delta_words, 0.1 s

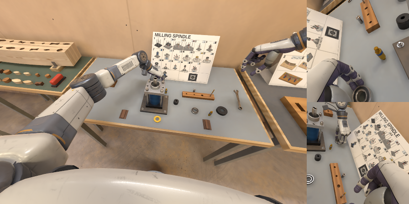R 412 291 396, -13 98 -12, -68 0 73, 11, tips 15 29 124, 16 65 125, 7 44 75, -10 40 66, -21 39 60. L 26 529 569, 0 100 0, -99 0 -13, 35, tips 15 -21 124, 23 -71 126, 6 -71 125, -10 -42 57, -21 -41 52. Camera 549, 0 79 61, 100 0 0

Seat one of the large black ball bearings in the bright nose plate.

R right 0 tipaway 0 open 1t500501500i500500500m500500500r500500500l500500500 L up 18 close 15t501488498i499506499m500505498r500499499l500499499
